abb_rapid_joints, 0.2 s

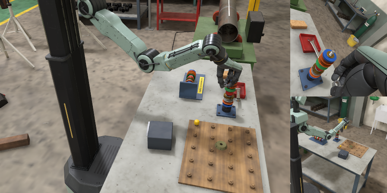R joints 21 52 71 31 -100 -47, 774 -139 222, 0 0 -100, 79 62 0, 11, tips 20 40 148, 31 70 150, 8 71 150, -14 52 67. Torso joints 672. Base. Camera 674 -1280 894, -21 80 -56, 97 24 -2
MoveAbsJ [20.7,52.2,70.9,31.5,-100.0,-46.7], vmax, fine, tool0;
g_MoveTo 11.2;
Set_thumb [19.7,40.2,148.4];
Set_index [31.4,70.2,150.0];
Set_middle [8.3,70.9,150.0];
Set_ring [-13.5,51.7,67.3];
Set_torso [671.6];
Set_base [0.0,0.0,0.0];

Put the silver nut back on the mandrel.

MoveAbsJ [17.8,55.7,67.0,32.7,-101.1,-49.1], vmax, fine, tool0;
g_MoveTo 0.0;
Set_thumb [19.8,48.6,145.8];
Set_index [30.5,66.7,149.0];
Set_middle [8.2,66.0,147.9];
Set_ring [-13.6,51.7,67.2];
